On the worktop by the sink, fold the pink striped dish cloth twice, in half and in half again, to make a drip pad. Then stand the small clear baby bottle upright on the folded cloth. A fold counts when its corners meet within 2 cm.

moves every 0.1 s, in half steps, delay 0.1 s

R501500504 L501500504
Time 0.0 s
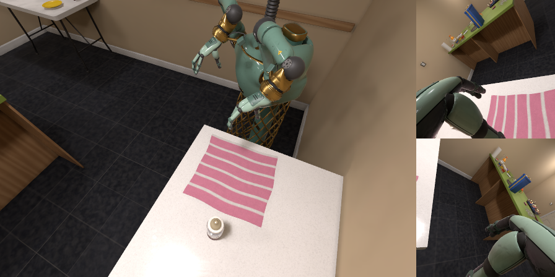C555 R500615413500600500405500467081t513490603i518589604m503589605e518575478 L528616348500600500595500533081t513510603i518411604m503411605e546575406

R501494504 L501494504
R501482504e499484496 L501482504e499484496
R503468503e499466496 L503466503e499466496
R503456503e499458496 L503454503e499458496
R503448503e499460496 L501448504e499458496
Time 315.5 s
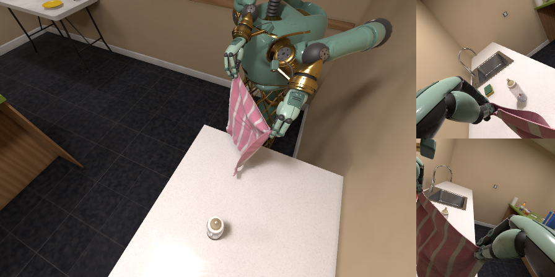C555 R522601386510587452423476441000t512535606i519541605m503541607e534545471 L543602326480597487531519593000t516456601i514449607m504462602e609564380

hold
hold
hold
hold
hold
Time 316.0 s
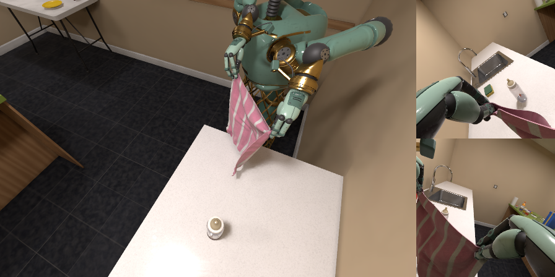C555 R522601386510587452423476441000t512535606i519541605m503541607e534545471 L543602326479597487531519593000t516456601i514449607m504462602e609563380

hold
hold
hold
hold
hold
hold
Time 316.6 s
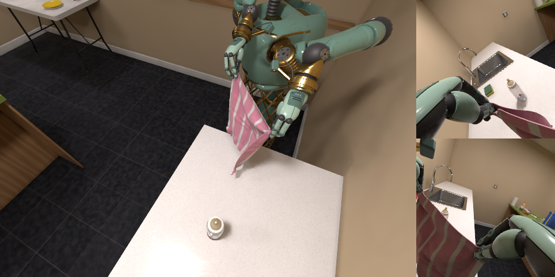C555 R522601385510587452423476441000t512535606i519541605m503541607e534545471 L543602326479597487531519593000t516456601i514449607m504462602e609563380

hold
hold
hold
hold
hold
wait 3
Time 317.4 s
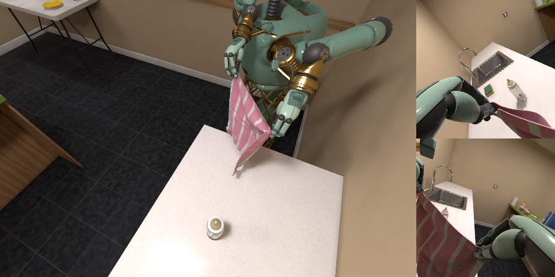C555 R522601385510587452423476441000t512535606i519541605m503541607e534545471 L543602326479597487531519593000t516456601i514449607m504462602e609563380

hold
hold
hold
hold
hold
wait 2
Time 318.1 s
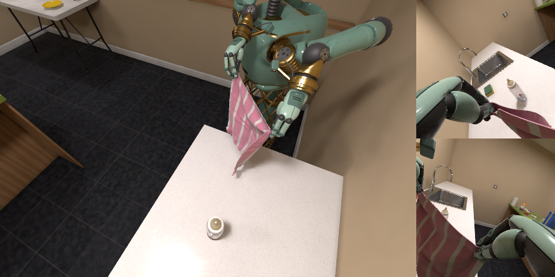C555 R522601385510587452423476441000t512535606i519541605m503541607e534545471 L543602326479597487531519593000t516456601i514449607m504462602e609563380

hold
hold
hold
hold
hold
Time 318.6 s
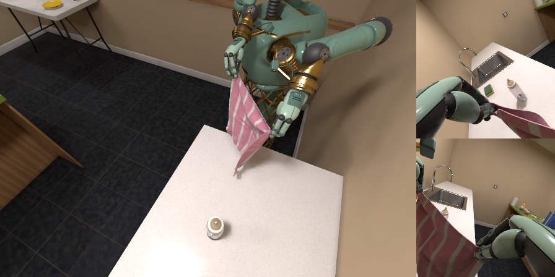C555 R522601385510587452423476441000t512535606i519541605m503541607e534545471 L543602326479597487531519593000t516456601i514449607m504462602e609563380

hold
hold
hold
hold
hold
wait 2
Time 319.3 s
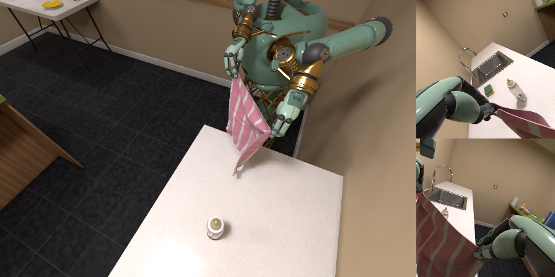C555 R522601385510587452423476441000t512535606i519541605m503541607e534545471 L543602326479597487531519593000t516456601i514449607m504462602e609563380

hold
hold
hold
hold
hold
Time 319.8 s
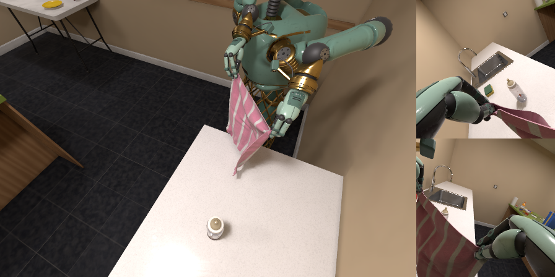C555 R522601385510587452423476441000t512535606i519541605m503541607e534545471 L543602326479597487531519593000t516456601i514449607m504462602e609563380

hold
hold
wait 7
Le502514489
Le510534473
Le514552459
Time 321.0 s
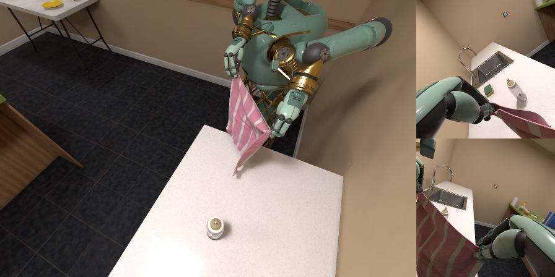C555 R522601386510587452423476440000t512535606i519541605m503541607e534545471 L543602326480597487530519593000t516456601i514449607m504462602e610567378

Le510558456
L501500502e502558457
Le496558459
Le493558460
Le490556463
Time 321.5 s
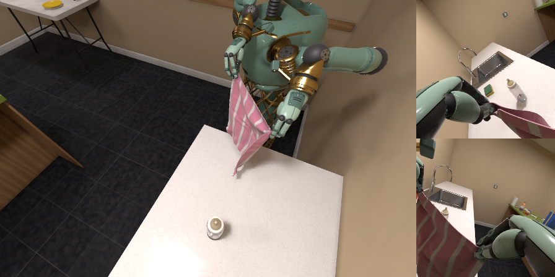C555 R523601385510587452423476440000t512535606i519541605m503541607e534545471 L543602326479597487531519593000t516456601i514449607m504462602e612579369

Le485550467
Le481546470
Le481540475
Le480538477
Le478536478
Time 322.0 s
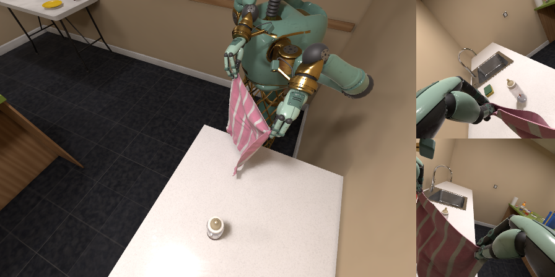C555 R522601385510587452423476441000t512535606i519541605m503541607e534545471 L543602326479597487530519593000t516456601i514449607m504462602e606594359

Le481530481
Le483528487
Re499502492 Le481526488
Le479524488
Le480522490
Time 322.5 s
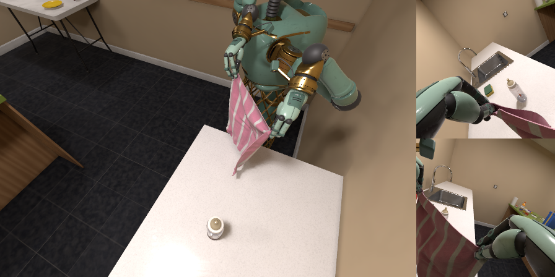C555 R522601385510587452423476441000t512535606i519541605m503541607e534545471 L543602326479597487530519593000t516456601i514449607m504462602e600601355

Le482520491
Le480518492
Le483516493
R498504505e487504492 L499502503e485514494
R488514502502500499500e475510488 L487514500499498498500e490510497
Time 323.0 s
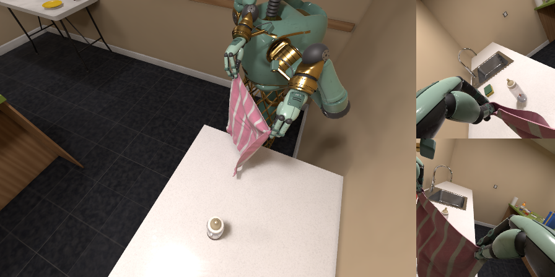C555 R522601385510587452423476441000t512535606i519541605m503541607e535545471 L543602326479597487530519593000t516456601i514449607m504462602e596605353

R475524500e464514481 L473524496501496497500
R461528498501502502500e457518479 L461526492505492496500
R454526495499502504500e450522479 L452526491505488496500
R451520493500502506500e445526483 L448522490504486494500
R449518494500502506500e442530486 L448518490506486494500
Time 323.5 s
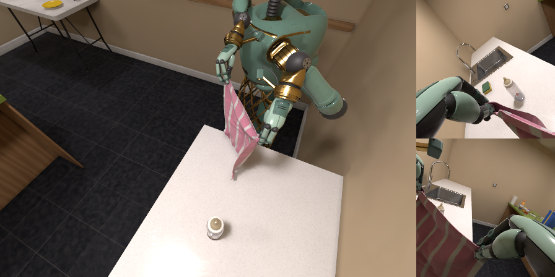C555 R514607384509588453423476441000t512535606i519541605m503541607e524548468 L535608324483598489525515595000t516456601i514449607m504462602e592603351

R449520494500502506500e449534486 L449518492509484495500
R453524493498500507500e462532481 L452522491509482495500
R456528494498500507500e469530479 L456528490509482497500
R459532493498500507500 L459530491511482496500
R466530493498500505500 L463528491509484497500
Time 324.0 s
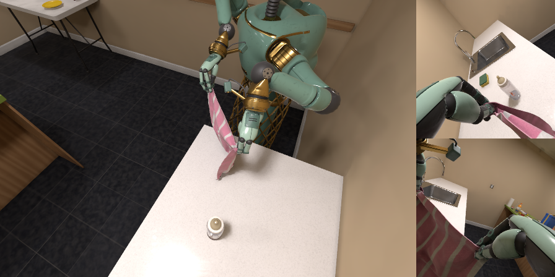C555 R500613381504588453424472442000t512535606i519541605m503541607e512556465 L521614320491599495511506599000t516456601i514449607m504462602e580593347

R472524497498502505500 L470522493506488498500
R485512501 L485512499504494501500
hold
hold
L506498504498500501500
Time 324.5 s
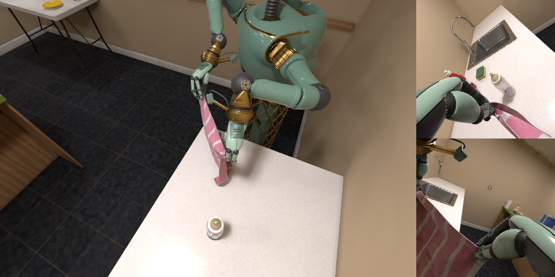C555 R494619379501588452424469443000t512535606i519541605m503541607e507561463 L514619318493600501502500600000t517456602i514449607m504462602e573589347

hold
hold
hold
hold
hold
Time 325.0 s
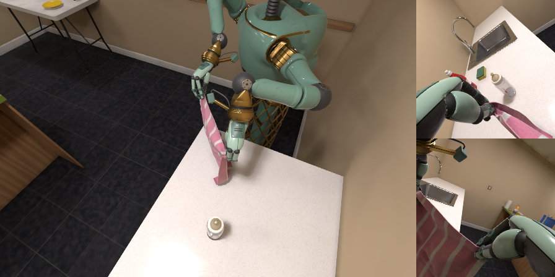C555 R494619379500588452424469443000t512535606i519541605m503541607e507561463 L515619319493600500502500600000t517456602i514449607m504462602e573589347

L503498503
hold
R502500506
hold
hold
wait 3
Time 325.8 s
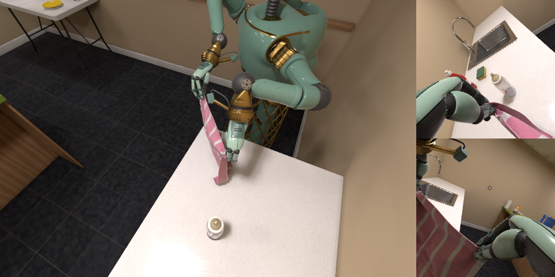C555 R494619379500588452424469443000t512535606i519541605m503541607e507561463 L515619318493600500502500600000t517456602i514449607m504462602e573589347

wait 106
R510492505499500498500 L501488504497490497500
R519482506499502496500 L501478504496482493500
R526472508497502497500 L503472503493474492500
R530468507497502497500 L503468501490468491500
R532468506499504496500 L501466502490468489500
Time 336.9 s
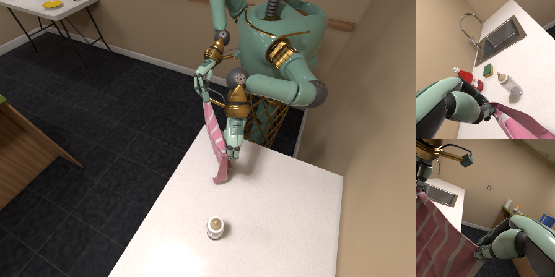C555 R497615379502587451423470444000t512535606i519541605m503541607e510558464 L515615318497600496489503599000t517456602i514449607m504462602e569586348

R534468505499504496500 L501466504490468489500e453462518
R534470505498504494500 L503468503490466489500e453460523
R536474507498504494500 L505472502490466489500e452466525
R536478507499504496500e508498497 L505478502490468489500e452470527
R537482504499504496500e498502494 L507480502490468489500e452470531
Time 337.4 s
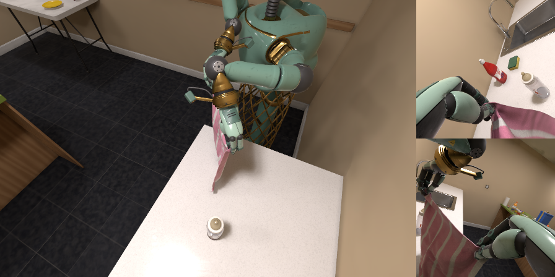C555 R507606380503586449419472448000t512535606i519541605m503541607e517553466 L515606317512599488457516589000t517456602i514449607m504462602e554575354

R537486504498506494500e504502492 L508484504490468489500e450474532
R538488506498506494500e512500492 L508488504490468489500e448484535
R540488505498506494500e508502491 L510488503490468489500e444494534
R538490506500504494500e501506489 L510488503490470489500e444504534
R530492507501504496500e501506489 L510492503491476492500e450510528
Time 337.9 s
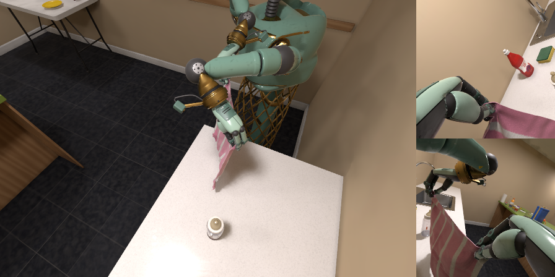C555 R517602380505585448415476453000t512535606i519541605m503541607e519552465 L517602317527595485435529570000t517456602i514449607m504462602e541570363

R521494506e503504490 L506494504494484496500t498488494e463514521
R512496504499502498500 L504496505497492497500
hold
hold
hold
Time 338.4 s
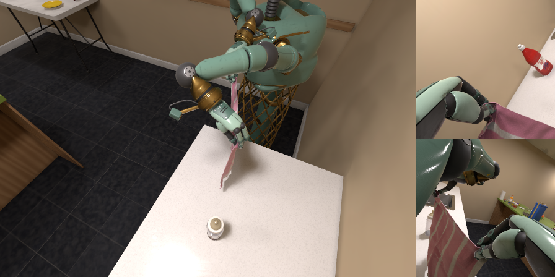C555 R521601380505585448414478454000t512535606i519541605m503541607e520552464 L518601317532594485429534562000t517457602i514450607m504462602e537571366

hold
hold
R499502504 L506502506
hold
hold
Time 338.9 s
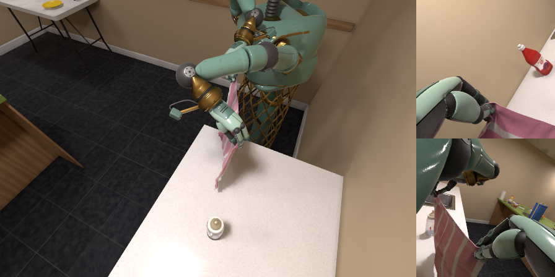C555 R520601380505585448414478454000t512535606i519541605m503541607e520552464 L518601317532593485429534562000t517457602i514450607m504462602e538571365

hold
hold
hold
hold
hold
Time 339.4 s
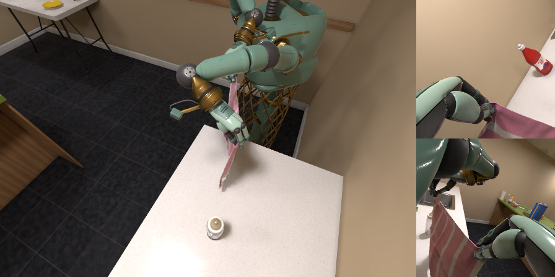C555 R520601380505585448414478454000t512535606i519541605m503541607e520552464 L518601317532594485429534562000t517457602i514450607m504462602e538571365

hold
hold
hold
hold
hold
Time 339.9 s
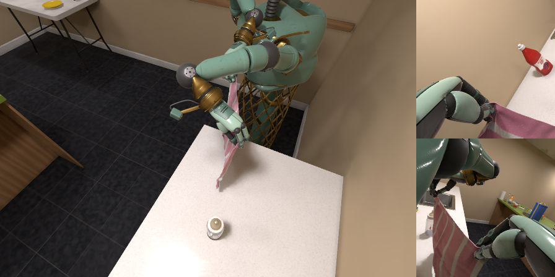C555 R520601380505585448414478454000t512535606i519541605m503541607e520552464 L518601317532593485429534562000t517457602i514450607m504462602e538571365

hold
R492512507501502502500 L495516510490498508500
R480526509501504504500 L484530516482498515500e499496504
R468528511501504504500 L472528518481500517500e487496513
R457522517501506504500 L460520520482502517500e474504522
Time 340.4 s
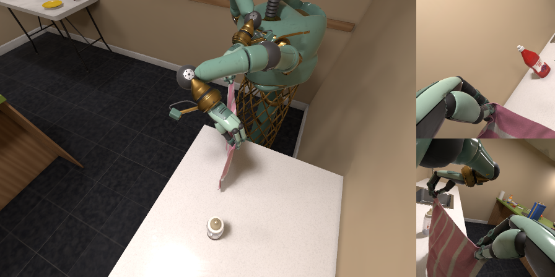C555 R517605381503586449414476456000t512535606i519541605m503541607e519553464 L515606318526594477426535558000t517457602i514450607m504462602e537569367

R451516519502508506500 L453518523484504514500e463512528
R449514518502508506500 L450514521486504513500e463518528
R450518515502508506500 L453516516486506515500
R453522512502508506500 L458522512486506515500
R456528509504506505500 L461530509488508515500
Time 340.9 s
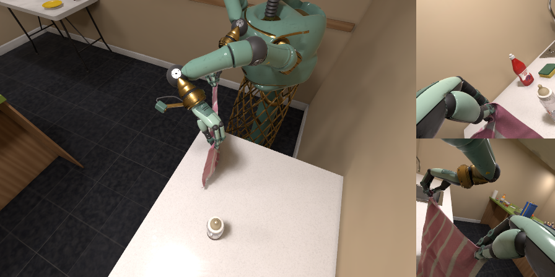C555 R504609384497586450412474460000t512535606i519541605m503541607e515554465 L502610322514592464424533556000t517457602i514450607m504462602e531571372

R460532505504506505500 L463534509489510517500
R465530503504506505500 L468530507491508516500
R472524505504504505500 L477524506493506511500
R485514505 L487514506496504506500
hold
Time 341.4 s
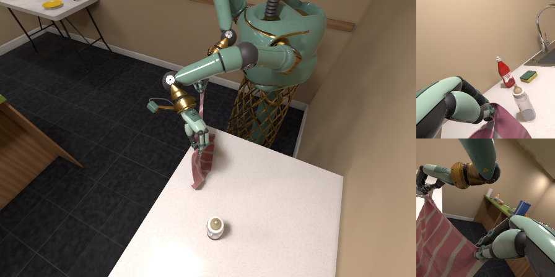C555 R493618385490588454411471464000t512535606i519541605m503541607e511558462 L490618322499589454424529558000t517457602i514450607m504462602e526576374

R502500506
hold
hold
hold
L505500502
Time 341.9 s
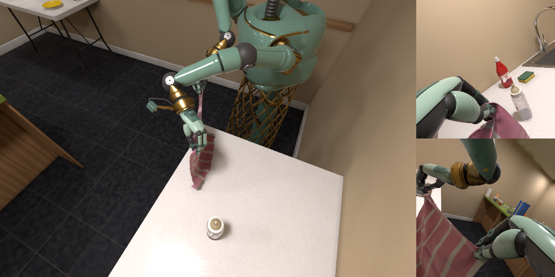C555 R492618385490588454411471464000t512535606i519541605m503541607e511558462 L490618322498589454424529559000t517457602i514450607m504462602e526576374

L505498502
hold
hold
hold
hold
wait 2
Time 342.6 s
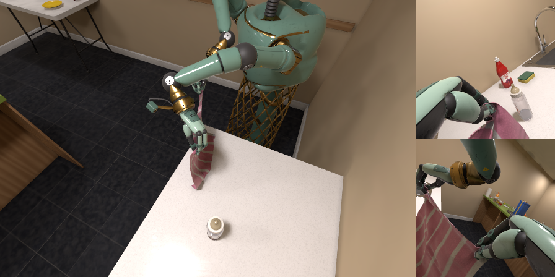C555 R492618385490588454411471464000t512535606i519541605m503541607e511558462 L490618322498589454424529559000t517457602i514450607m504462602e526576374

hold
R506480504 L510480505502500499500
R510456505500498500500 L516456505503498497500
R517442507499496498500 L527442505504496494500
R523438507499494498500 L538438506508496493500
R530450507499490498500 L555450506513494489500
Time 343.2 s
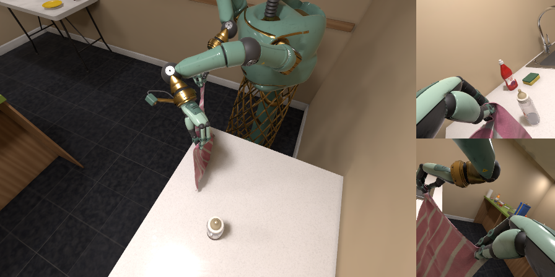C555 R495608385492588453412472462000t512535606i519541605m503541607e513555465 L494609322502590457424529558000t517457602i514450607m504462602e528573374

R536468507499488496500 L568470508516490486500
R538482506501486496500 L577484509518488485500e531470492
R541490507501486496500 L584490511520488485500e534464501
R543492508498486494500 L587490513520488485500e534466505
R542492511498486494500 L587492514520486485500e529470509
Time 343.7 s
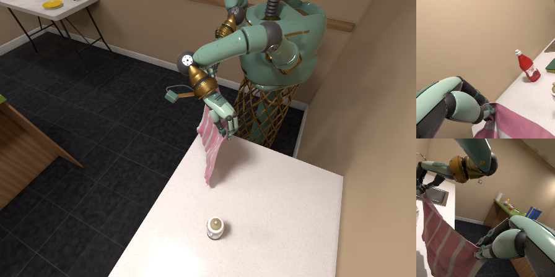C555 R506601386501588452417475451000t512535606i519541605m503541607e515551471 L516602324518595476422529556000t517457602i514450607m504462602e541560373

R538494512499486496500 L585492519521486487500e525474511
R534494514501486496500 L582494525521484487500e524478513
R527496516504484499500 L579496532521482488500e520480514
R521498518505482502500 L576498537522480490500e517480518
R519500519507482502500 L576498542522478490500e512480523
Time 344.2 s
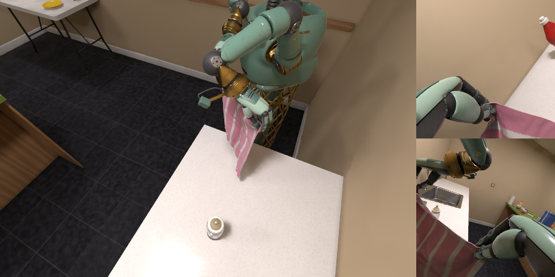C555 R514600389509589454423477440000t512535606i519541605m503541607e514550475 L536601331529596496418527551000t517458602i514450607m504462602e548553376

R517500519506482500500 L574500544522478490500e508482525
R516500522507482502500 L573500547521478493500e508486525
R516500522507484502500 L572500549521478493500e505490526
R515500520508482504500 L569502554520476491500e496492527
R511502520508480506500 L564502558520476491500e494492525
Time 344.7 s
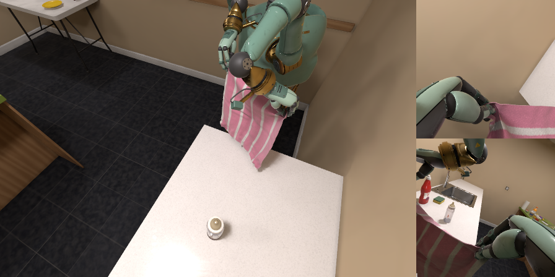C555 R518600394514591462435480427000t512535606i519541605m503541607e511550479 L556601343534592522411524539000t517458602i514450607m504462602e553547385

R506504519507476508500 L557504563518474492500e490494527
R506504519508474510500 L552504567516472492500e481498530
R505504520510476509500 L551504567514474493500e483500529
R504504518509478508500 L547504562514476493500e485502524
R503502514506482506500 L537504551511480494500e484504514
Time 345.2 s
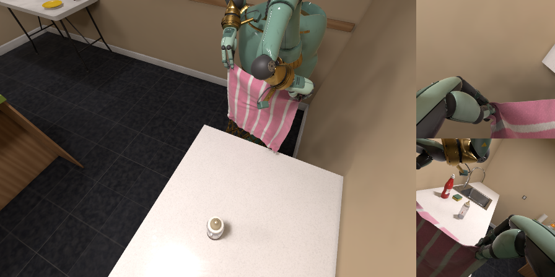C555 R520601399514595474456483412000t512535606i519541605m503541607e506553483 L571602363531583546405525519000t517458602i514450607m504462602e551545395

R504502511504488505500 L525504536508486497500e488504508
R503502508501494504500 L515502518504492499500
hold
hold
hold
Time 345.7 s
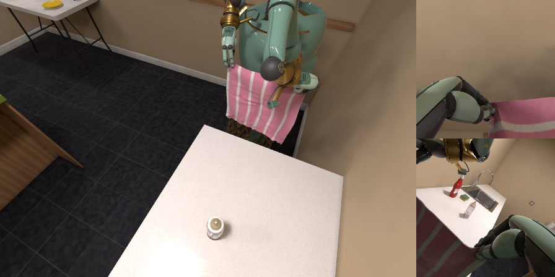C555 R520601400513596476462483409000t512535606i519541605m503541607e505554484 L574602367528581551404525513000t517458602i514450607m504462602e550545397

hold
L502498506
hold
hold
hold
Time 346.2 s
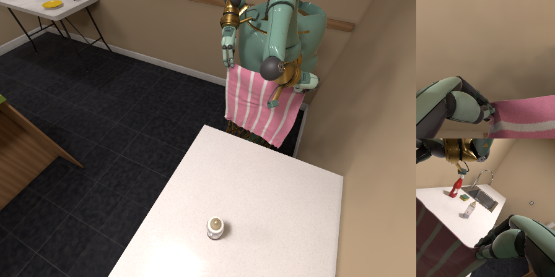C555 R520601400513596476461483409000t512535606i519541605m503541607e505554484 L574602367529581551404526513000t517458602i514450607m504462602e550545397

hold
hold
hold
hold
hold
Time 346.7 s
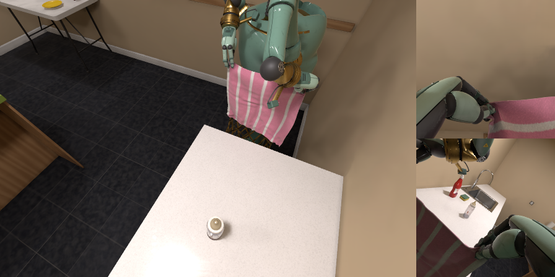C555 R520601400513596476461483409000t512535606i519541605m503541607e505554484 L574602367529581551404526513000t517458602i514450607m504462602e550545397

hold
hold
hold
hold
hold
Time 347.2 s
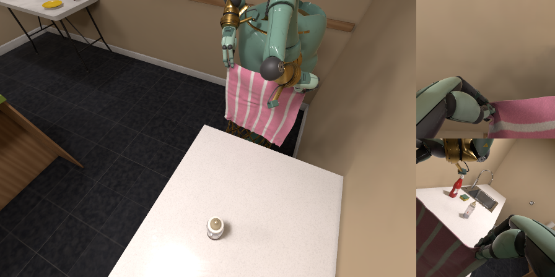C555 R520601400513596476461483409000t512535606i519541605m503541607e505554484 L574602367529581551404526513000t517458602i514450607m504462602e550545397

hold
hold
hold
hold
hold
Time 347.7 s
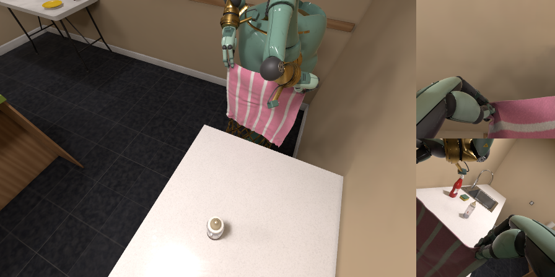C555 R520601400513596476461483409000t512535606i519541605m503541607e505554484 L574602367529581551404526513000t517458602i514450607m504462602e550545397

hold
hold
hold
hold
hold
hold
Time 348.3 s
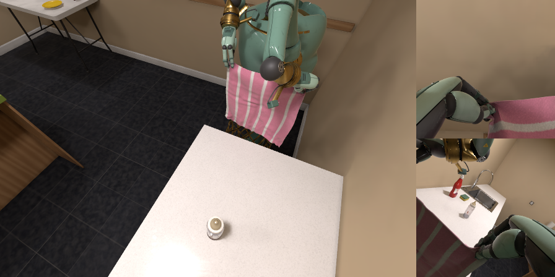C555 R520601400513596476461483409000t512535606i519541605m503541607e505554484 L574602367529581551404526513000t517458602i514450607m504462602e550545397

hold
hold
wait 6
R503518503 L501518504
R503538501 L501538502501500497500
R499552498 L498548501
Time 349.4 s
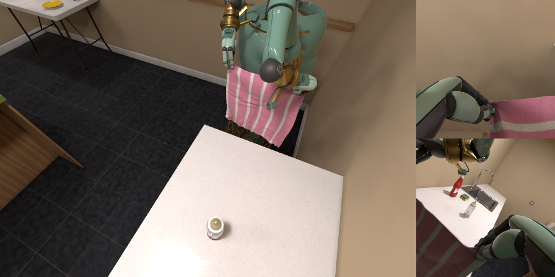C555 R520604400513596476461483409000t512535606i519541605m503541607e505554484 L574605367529581551404526513000t517458602i514450607m504462602e549545396

R496556495 L495552498
R494550487499500503500 L489548487494500502500
R488542477498500507500 L484538478488502502500
R480532467495502510500 L478530467484502503500
R476524460492502509500 L474524460482504504500
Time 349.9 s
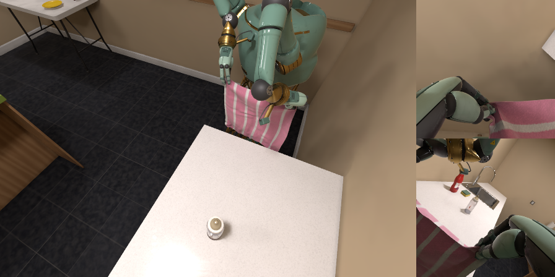C555 R517617395510596475462481410000t512535606i519541605m503541607e503557476 L571618363530583547405527513000t517458602i514450607m504462602e544550388

R474524456492502509500 L473522458482504504500e497514467
R474526456493502511500 L473524458483504506500e511510458
R475526458491502511500 L475526458487504511500e513512458
R475526458489502510500 L477526457488506515500e515514459
R474530460486502509500 L477528457491506516500e515516459
